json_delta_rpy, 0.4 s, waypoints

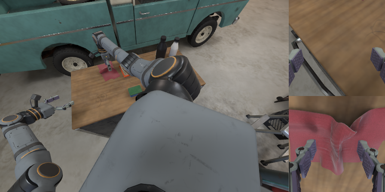R 596 -470 49, 6 8 -100, -81 59 0, 70. L 643 -96 85, 6 -83 -55, -100 -8 2, 106. Camera 83 -61 636, 19 -43 -88, -91 -42 0

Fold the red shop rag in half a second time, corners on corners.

{"right": {"position": {"x": 0.0, "y": 0.0, "z": -5.1}, "rotation": {"roll": -0.1, "pitch": -0.1, "yaw": 0.9}}, "left": {"position": {"x": -0.2, "y": -0.1, "z": -0.2}}}
